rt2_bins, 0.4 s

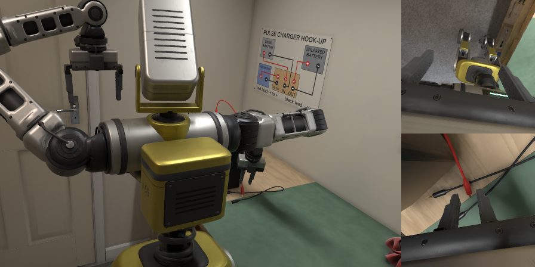R 370 -507 74, 21 -1 -98, -45 -89 -8, 28. L 231 131 517, 0 0 -100, 0 -100 0, 110. Base. Camera -643 282 754, 82 -45 -35, -45 -89 7

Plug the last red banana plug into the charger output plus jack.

0 130 129 117 128 128 130 189 128 128 128 128 128 128 0 128 128 128
